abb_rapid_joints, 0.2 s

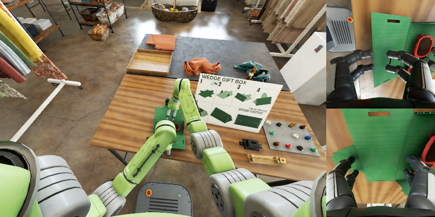R joints -16 20 35 42 156 114 -21, 581 3 19, 0 24 -97, -100 0 0, 118, tips 19 -67 146, 18 67 147, -18 66 147, -18 -66 147. L joints -38 -30 48 94 42 -132 -96, 357 12 31, 17 0 -99, 99 0 17, 26, tips 18 19 130, 18 -22 132, -18 -22 132, -18 19 130. Torso joints 704. Base. Camera 101 6 740, 58 4 -82, 7 -100 0
T_ROB_R: MoveAbsJ [-15.6,19.6,34.9,42.3,156.0,113.7,-20.8], vmax, fine, tool0;
T_ROB_R: g_MoveTo 117.5;
T_ROB_R: Set_thumb [18.9,-67.0,146.4];
T_ROB_R: Set_index [18.4,66.5,146.5];
T_ROB_R: Set_middle [-18.4,66.0,146.7];
T_ROB_R: Set_ring [-18.4,-65.7,147.0];
T_ROB_L: MoveAbsJ [-38.2,-30.0,48.4,93.8,42.2,-131.8,-95.6], vmax, fine, tool0;
T_ROB_L: g_MoveTo 25.7;
T_ROB_L: Set_thumb [18.4,19.3,130.4];
T_ROB_L: Set_index [18.4,-22.4,132.4];
T_ROB_L: Set_middle [-18.4,-22.5,132.4];
T_ROB_L: Set_ring [-18.4,19.3,130.4];
Set_torso [703.6];
Set_base [0.0,0.0,0.0];

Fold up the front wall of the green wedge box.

T_ROB_R: MoveAbsJ [-15.5,18.9,34.2,42.8,157.0,112.1,-20.1], vmax, fine, tool0;
T_ROB_R: g_MoveTo 102.7;
T_ROB_R: Set_thumb [19.2,-65.9,146.8];
T_ROB_R: Set_index [18.4,61.0,148.4];
T_ROB_R: Set_middle [-18.4,65.3,147.2];
T_ROB_R: Set_ring [-18.4,-65.5,147.4];
T_ROB_L: MoveAbsJ [-37.7,-29.4,51.3,93.7,42.9,-134.9,-94.2], vmax, fine, tool0;
T_ROB_L: g_MoveTo 9.8;
T_ROB_L: Set_thumb [18.4,19.3,129.8];
T_ROB_L: Set_index [18.4,-15.4,129.4];
T_ROB_L: Set_middle [-18.4,-15.5,129.4];
T_ROB_L: Set_ring [-18.4,19.6,130.6];
